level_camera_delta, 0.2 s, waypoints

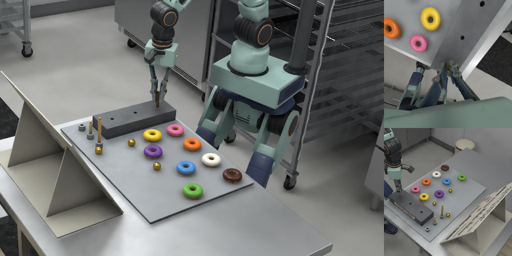R -15 1008 1824, 0 100 0, -98 0 18, 9. Base. Camera 1098, 5 52 85, 100 -9 0

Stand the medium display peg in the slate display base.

R499509501500500500491
